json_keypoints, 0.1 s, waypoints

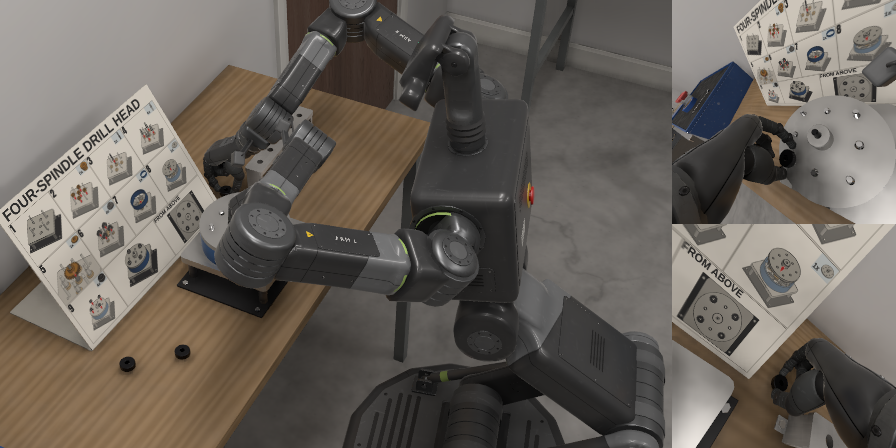R 544 -114 20, 0 1 -100, 99 -17 0, 11, tips 15 28 124, 16 65 125, 6 45 63, -10 43 56, -22 41 51. L 407 119 130, 0 0 -100, -86 -50 0, 7, tips -2 -32 124, 31 -63 125, 7 -44 70, -10 -42 61, -22 -41 56. Camera -45 1357 1391, 17 -71 -68, -97 -23 0
{"right": {"points": [543.6, -114.8, 139.8, 528.3, -111.5, 19.8, 559.3, -116.9, 19.9], "thumb": [15.4, 28.3, 124.1], "index": [15.5, 64.8, 125.4], "middle": [6.4, 44.6, 62.9], "ring": [-10.3, 42.8, 55.7], "little": [-21.7, 41.4, 51.1]}, "left": {"points": [406.7, 118.7, 249.9, 395.2, 112.2, 129.9, 418.5, 125.8, 130.0], "thumb": [-1.9, -31.6, 124.4], "index": [31.1, -62.7, 125.4], "middle": [6.7, -44.4, 69.6], "ring": [-9.8, -41.9, 61.3], "little": [-21.8, -40.8, 55.6]}}

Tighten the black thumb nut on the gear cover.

{"right": {"points": [544.6, -114.6, 139.9, 534.1, -112.6, 19.9, 553.7, -116.2, 19.8], "thumb": [16.3, 38.2, 121.5], "index": [15.9, 55.6, 123.5], "ring": [-9.8, 41.7, 56.4], "little": [-21.0, 40.5, 52.0]}, "left": {"points": [406.5, 118.7, 250.6, 390.4, 109.4, 130.6, 423.1, 128.3, 130.7], "thumb": [14.1, -23.6, 124.4], "index": [16.1, -69.7, 125.4], "middle": [6.7, -44.4, 69.7], "little": [-21.4, -40.8, 54.8]}}
